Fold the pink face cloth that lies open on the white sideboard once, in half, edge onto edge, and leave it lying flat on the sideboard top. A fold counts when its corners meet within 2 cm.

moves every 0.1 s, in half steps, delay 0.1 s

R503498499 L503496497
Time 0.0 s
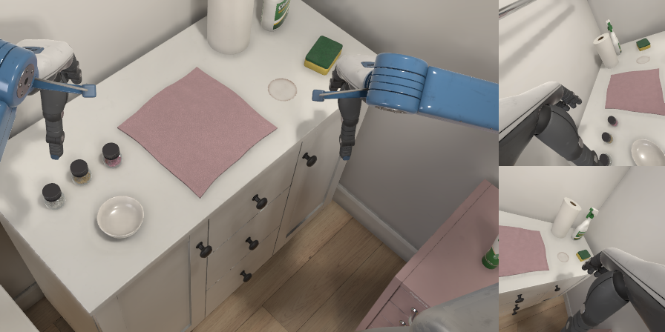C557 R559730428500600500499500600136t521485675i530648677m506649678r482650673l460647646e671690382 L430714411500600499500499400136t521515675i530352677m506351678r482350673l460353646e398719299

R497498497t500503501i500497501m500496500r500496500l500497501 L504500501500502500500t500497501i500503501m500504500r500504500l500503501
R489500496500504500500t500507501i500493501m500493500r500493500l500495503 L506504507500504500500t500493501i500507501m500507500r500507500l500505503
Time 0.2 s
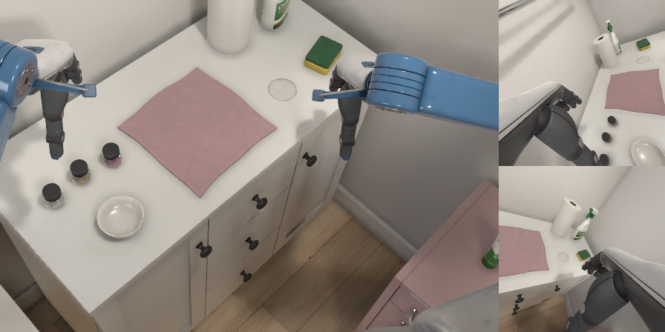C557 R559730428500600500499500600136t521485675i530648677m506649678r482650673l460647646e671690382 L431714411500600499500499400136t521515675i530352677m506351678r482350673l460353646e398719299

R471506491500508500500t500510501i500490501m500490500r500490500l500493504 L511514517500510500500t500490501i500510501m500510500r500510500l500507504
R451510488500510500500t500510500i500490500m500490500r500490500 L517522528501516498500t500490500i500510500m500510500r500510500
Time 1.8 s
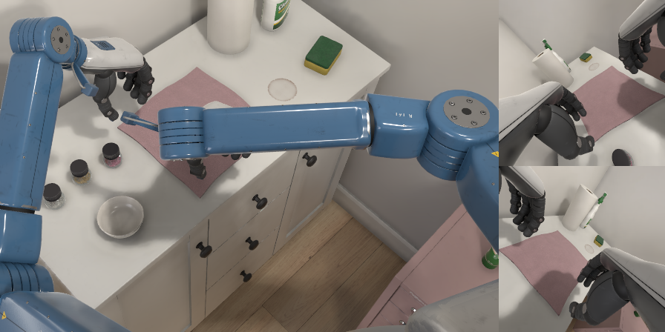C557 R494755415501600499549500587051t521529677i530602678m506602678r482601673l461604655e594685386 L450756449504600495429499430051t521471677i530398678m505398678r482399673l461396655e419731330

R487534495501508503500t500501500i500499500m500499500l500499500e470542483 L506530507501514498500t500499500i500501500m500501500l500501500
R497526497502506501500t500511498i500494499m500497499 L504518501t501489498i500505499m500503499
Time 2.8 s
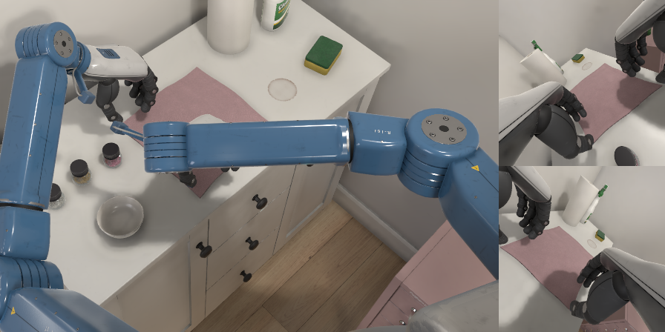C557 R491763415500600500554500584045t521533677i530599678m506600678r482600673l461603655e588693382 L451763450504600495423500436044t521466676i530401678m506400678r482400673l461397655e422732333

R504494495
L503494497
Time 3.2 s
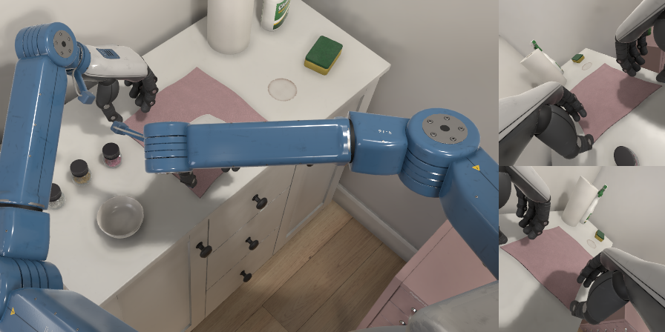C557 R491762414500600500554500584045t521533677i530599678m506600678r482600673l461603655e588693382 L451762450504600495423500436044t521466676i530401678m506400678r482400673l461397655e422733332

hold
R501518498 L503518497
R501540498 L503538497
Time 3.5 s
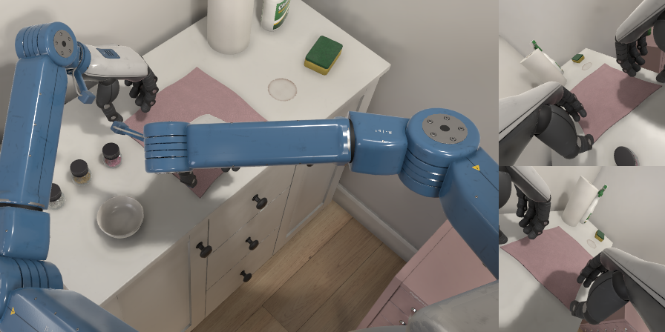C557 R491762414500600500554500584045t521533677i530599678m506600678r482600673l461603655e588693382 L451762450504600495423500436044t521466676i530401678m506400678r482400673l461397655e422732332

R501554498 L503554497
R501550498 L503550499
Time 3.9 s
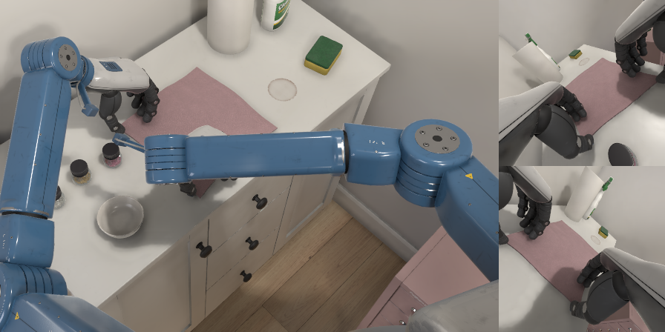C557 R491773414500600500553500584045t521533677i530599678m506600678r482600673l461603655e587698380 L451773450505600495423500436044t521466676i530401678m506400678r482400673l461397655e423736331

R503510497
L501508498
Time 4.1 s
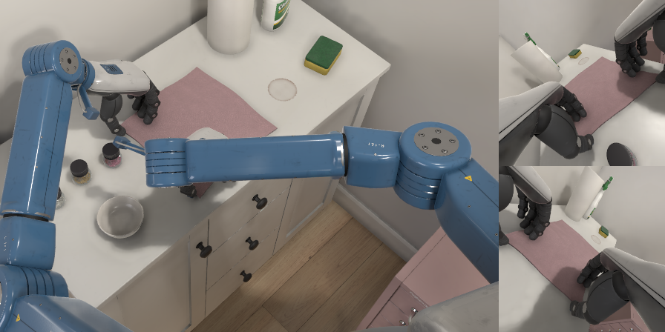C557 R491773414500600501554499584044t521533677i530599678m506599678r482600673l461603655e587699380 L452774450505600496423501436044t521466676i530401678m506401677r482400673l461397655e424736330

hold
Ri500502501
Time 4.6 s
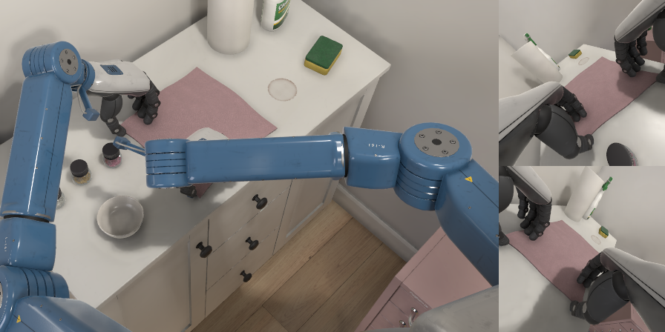C557 R491773415500600501554499584044t521533677i530598678m506599678r482600673l461603655e587699380 L452774450505600496423501436044t521466676i530401678m506401677r482400673l461397655e424737330

R503502497t500504500i500497500m500497500r500496500l500496500 Lt500497500i500503500m500502501r500503500l500504500
R503502499t500505500i500494500m500495500r500495500l500495500 Lt500495500i500504500m500503501r500505500l500505500
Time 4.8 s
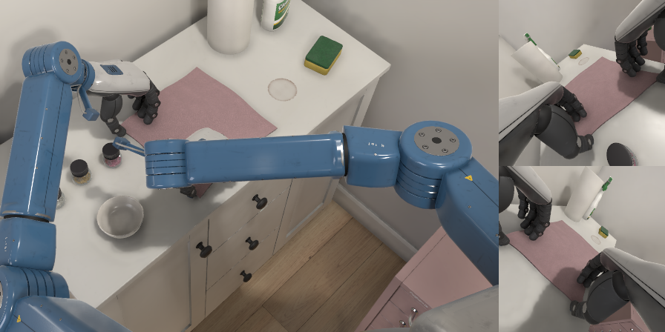C557 R491773414500600502553499585045t521533677i530599678m506600678r482600673l461603655e587698380 L452774450505600496423501436043t521466676i530401678m506401677r482400673l461397655e424737330

Rt500505500r500495500l500495500 L500506496i500504500m500503501r500505500l500505500
Rt500505500i500494500m500496500r500495500l500495500 Lt500496500i500505500m500503501r500505500l500505500
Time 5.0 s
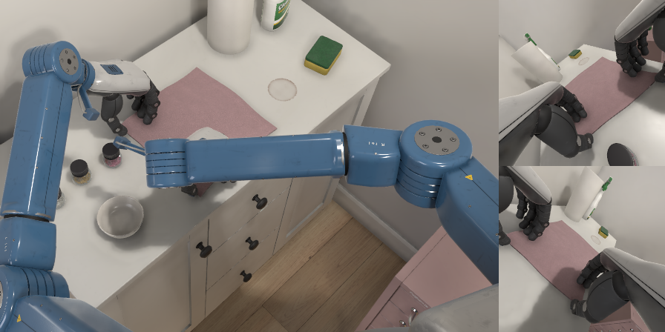C557 R491773415500600501554499584037t521537677i530596678m506596678r482596673l461599655e587698380 L452774450505600496423502436038t521463676i530404678m506404677r482404673l461401655e424737330

Rt500504500i500494500m500496500r500495500l500495500 Lt500497500i500504500m500503501r500505500l500505500
R502502494497500501500t500505500i500494500m500496501r500495500l500495500 Lt500497500i500505500m500503501r500505500l500505500
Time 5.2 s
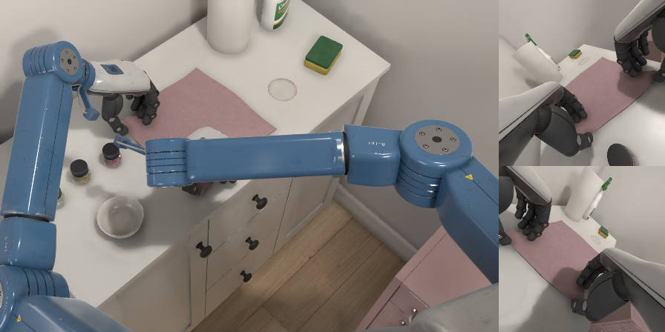C557 R491773415500600501554499584032t521540677i530593678m506594678r482593673l461596655e587698380 L452774450505600496423502436033t521461676i530406678m506406677r482407673l461404655e424737330

Rt500504500i500494500m500496501r500495500l500495500 L500506496t500497500i500505500m500504501r500505500l500505500
Rt500504500i500493500m500495500r500495500l500495500 Lt500496500i500505500m500504501r500505500l500505500
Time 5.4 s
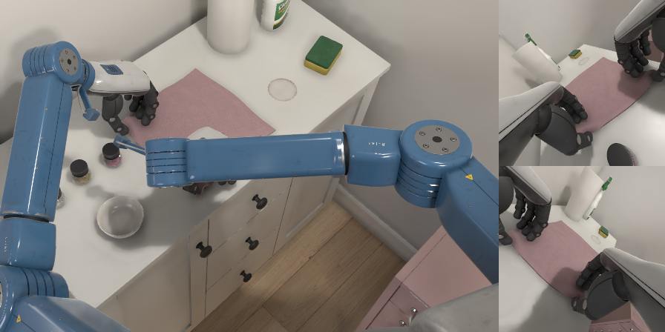C557 R491773415500600501554499584026t522543677i530589678m506591678r482590673l461593655e587698380 L452774450505600496423502436029t522459676i530409678m506408677r482410673l461407655e424737330

Rt500505500i500493500m500494500r500495500l500495500 Li500505500m500504501r500505500l500505500
Rt500505500i500493500m500495500r500495500l500495500 Lt500496500i500505500m500504501r500505500l500505500
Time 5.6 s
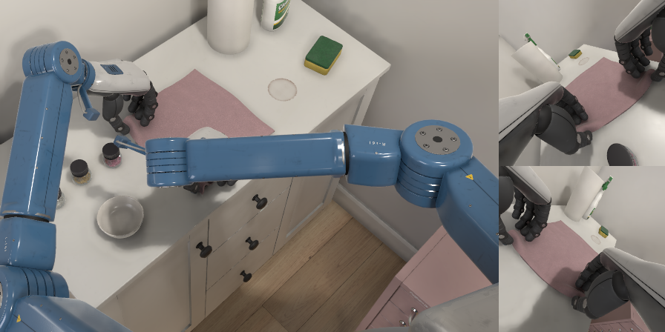C557 R491773415500600501554499584021t522545677i530586679m506588678r482586673l461589655e587698380 L452774450505600496423501436024t522457676i530412678m506411677r482413673l461411655e424737330

Rt500505500i500493499m500495500r500495500l500495500 Lt500496500i500506500m500504501r500505500l500505500
R501504496t500505500i500492499m500495500r500495500l500495500 Lt500496500i500506500m500504501r500505500l500505500
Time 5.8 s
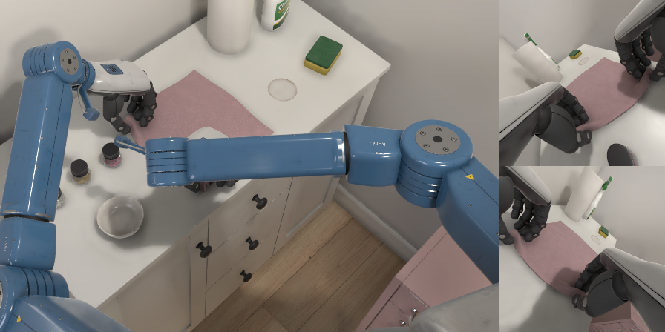C557 R491773415500600501554499584013t522548677i530582679m506584678r482583673l461586655e587698380 L452774450505600496423501436019t522455676i530415678m506414677r482416673l461414655e424737330

Rt500505500i500493499m500495500r500495500l500495500 Lt499496500i500506499m500504500r500505500l500505500
Rt499505500i500494500m500495500r500495500l500495500 Lt499496500i500506499m500504500r500505500l500505500
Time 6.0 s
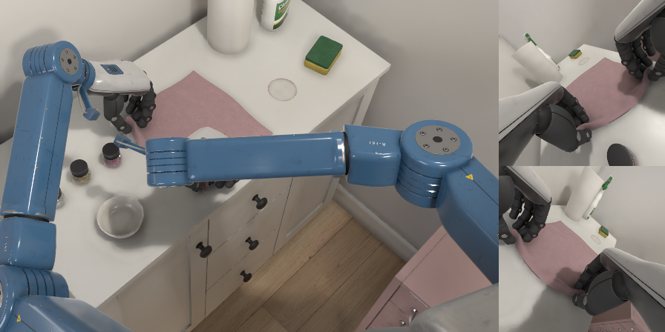C557 R491773415500600501554499584009t522550677i530579678m506582678r482581673l461584655e587698380 L452774450505600496423501436014t522453676i530417678m506416677r482419673l461416655e424737330

Rt499507499i500500499m500495500r500495500l500495500 L498508495497500501500t500496500i500506500m500504501r500505500l500505500
Rt500508499m500495500r500495500l501495500 Lt500495500r500505500l500505500
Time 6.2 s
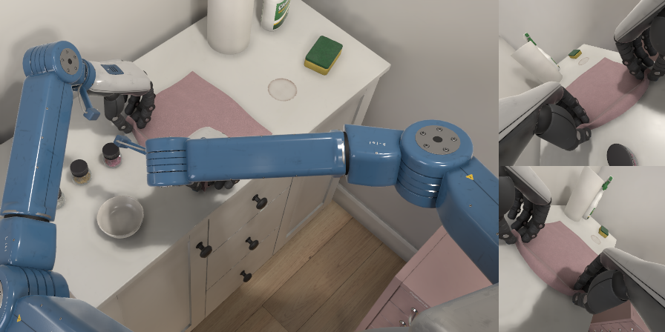C557 R491773415500600501554499584005t522551678i530577679m506578678r482577673l460580655e587698380 L452774450505600496423501436008t521450677i530421678m506420677r482423673l460420655e424737330

Rt500503499m500495500r500495500l501495500 Lt500494500i500506500m499503501r500505500l501505500
Ri500499500m500498500r500496500l500496500 Lt500493499i500501499m499504500r500505500l501504500
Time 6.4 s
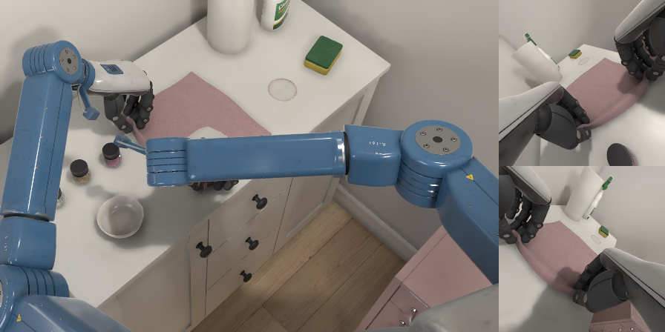C557 R491773415500600501554499584003t522553678i530578678m506577678r482574673l461577655e587698380 L452774450505600496423501436007t521450677i530422679m506422677r482425673l460423655e424737330

Rt501517495i499492498m500496498r500499500l500499500 Lt500496499i500503499m500499500r500502500
Rt503532488i499485495m500493496 Lt502482494i499512496m500503499r500502500
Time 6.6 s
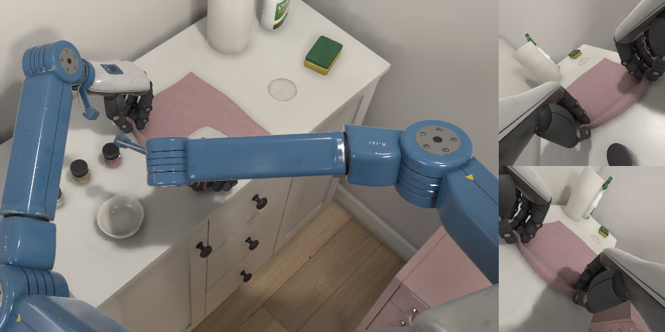C557 R491773415500600501554499584003t522552678i530578678m506575678r482571673l461574655e587698380 L452774450505600496423501436005t520449678i530423679m505424677r482429673l461426655e424737330

Rt504542482i498480492m500490495 Lt504468488i498519493m501506497
Ri498479491r500499500l500499500 Lt506459482i498525490m500510496
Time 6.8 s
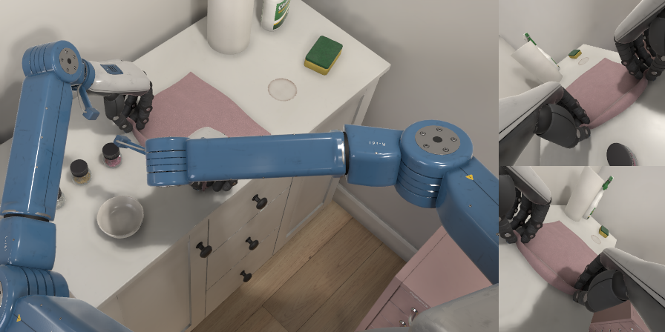C557 R491773415500600501554500584000t522555677i530577678m506575678r482571673l461574655e587698380 L452774450505600496423501436004t520448677i530423679m506423677r482429673l461427655e424737330

R501498496m501490495 L499502497
R503490497497500501500 L501494498497500503500
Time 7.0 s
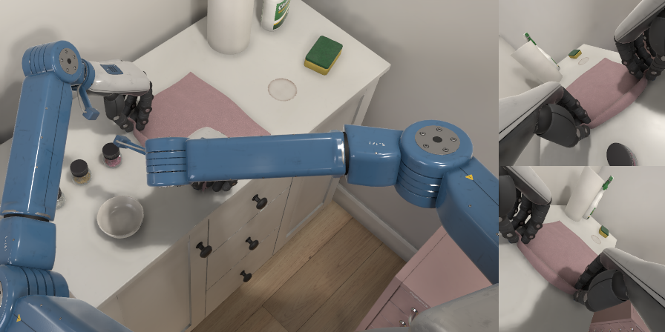C557 R491773415500600501554500584000t522556677i529578678m505575678r482571673l461574655e587698380 L452774450505600495423501436000t521445676i532425679m506423677r482430673l461427655e424737330

R508474501 L504476501i490519491
R514452509495500502500 L510452508496500505500i489517492
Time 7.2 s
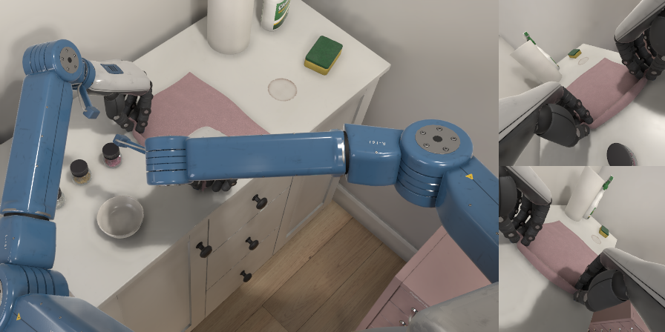C557 R491772414499600500554501584000t521556677i528578678m505575678r482571673l461573655e587698381 L452774450504600494423500436000t521443676i538428678m505424677r482430673l461427655e424736331

R522434517494500504500 L519432518495500507500i492520491
R531426526493500508500e537466520 L528422527493500508500i498523490
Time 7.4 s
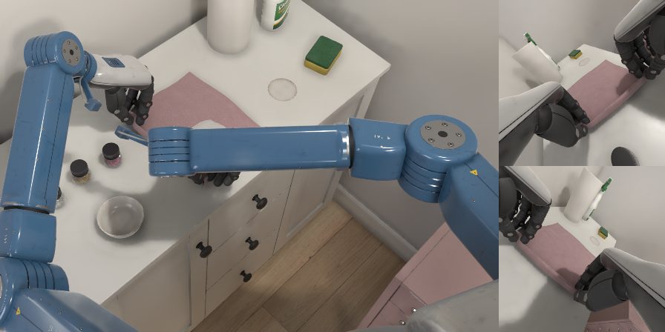C557 R492767416499600498554502584000t521556677i528578678m505575678r482571673l461573655e589696382 L453769451503600493423498436000t516441675i529425679m504422678r482430673l461427655e424735333

R542432541491500507500e546466521 L540428542493500508500
R555448554491500507500e554466522 L550442555493500508500m502511495
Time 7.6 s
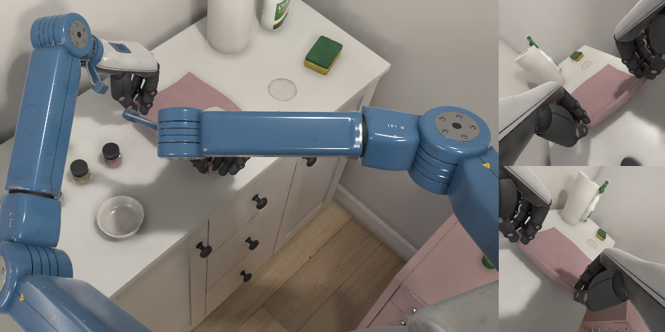C557 R495760419496600496553505584000t521556677i528578678m505575678r482570673l461573655e593693384 L455761454500599490423494437000t517442675i531425679m504422678r482430673l461427655e425731338

R560470563491500507500e558462522 L560466563493500508500
R565494567491500507500e557468519 L562488568493500506500
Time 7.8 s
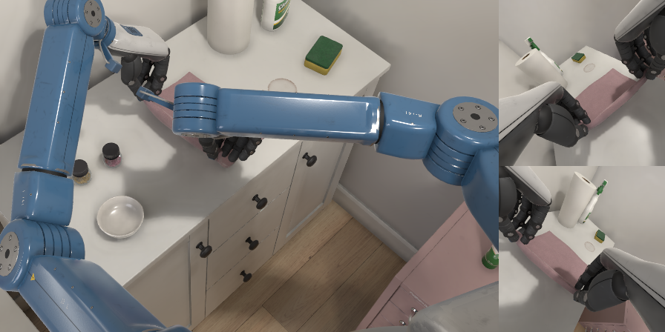C557 R500755425494600493553509584000t521556677i528578678m505575678r482570673l461573655e599689386 L461757460498599487423490437000t517442675i532426679m505422678r482430673l461427655e429727346

R560510563492500505500 L558510562495500507500
R553526552493500506500 L549522552497500508500
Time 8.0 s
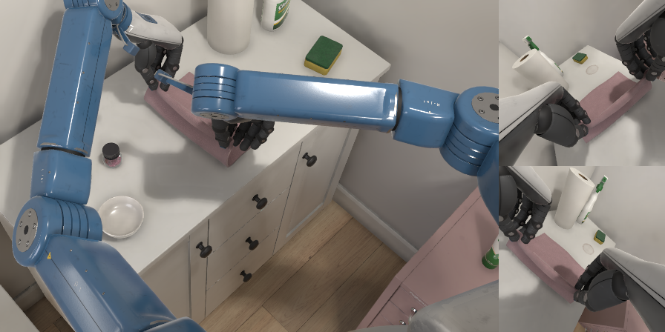C557 R504755430492599491553512584000t521556677i528578678m505575678r482570673l461573655e605686388 L465756465497599485423488437000t517442675i532426679m505422678r482430673l461427655e436723354

R538528535496500505500 L536524537498500506500
R526522522 L522518521
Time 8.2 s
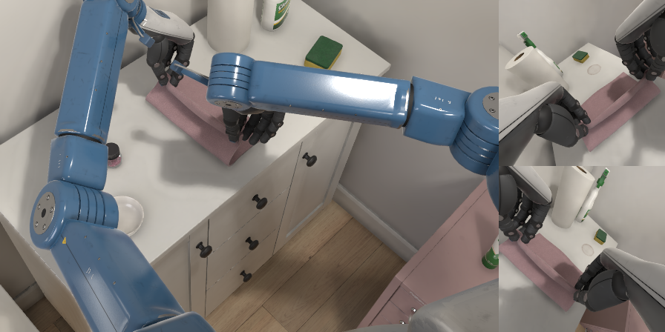C557 R509757436490599488553515584000t521556677i528578678m505575677r482570673l461573655e610686389 L470759471495598482424484437000t517442675i532426679m505422678r482430673l461427655e442721360

R514512509499502502500 L510510508501500503500
hold
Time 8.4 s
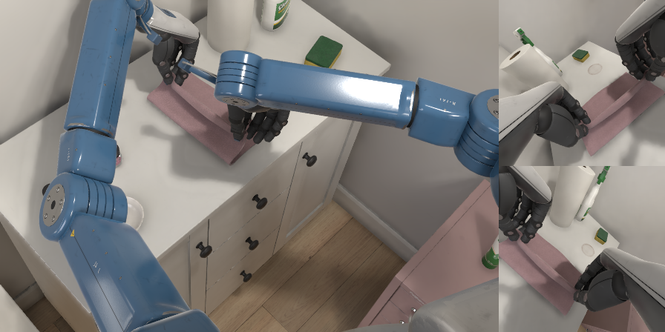C557 R512760439489599487552517583000t521556677i528578678m505575677r482571673l461573655e612688389 L473761474494598481424483438000t517442675i532426679m505422678r482430673l461427655e445720363

Rt505540482
L501498498
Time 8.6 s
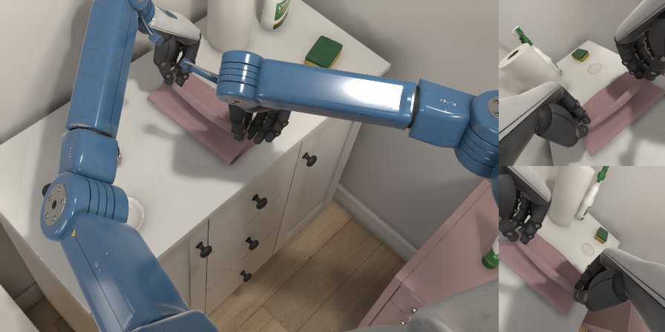C557 R512761439488598487553518583000t521556677i528578678m505575677r482570673l461573655e613688389 L473762474493598481424482438000t517442675i532426679m505422678r482430673l461427655e446720364

hold
hold
